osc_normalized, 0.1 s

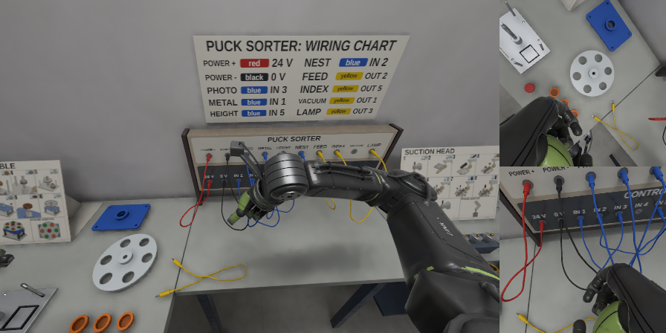R 398 -74 234, 1 64 -77, 74 -53 -43, 13, tips 17 27 107, 17 67 108, 6 43 75, -10 41 66, -21 40 59. L 349 290 330, -5 -87 -49, -37 -44 82, 14, tips 17 -26 107, 17 -67 107, 6 -44 74, -10 -40 66, -21 -39 60. Base. Head -17 36. Camera 106 -28 609, 77 -24 -59, -29 -96 0

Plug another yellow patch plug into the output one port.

[0.000, 0.008, 0.001, 0.000, 0.000, 0.000, 0.72, 0.000, 0.000, 0.000, 0.000, 0.000, 0.000, 0.000, 0.000, 0.000, 0.000, 0.000, 0.000, 0.000, 0.000, 0.000, 0.000, 0.009, -0.002, 0.000, 0.000, 0.000, 0.71, 0.000, 0.000, 0.000, 0.000, 0.000, 0.000, 0.000, 0.000, 0.000, 0.000, 0.000, 0.000, 0.000, 0.000, 0.000, 0.000, 0.000, 0.000, 0.000, 0.000]
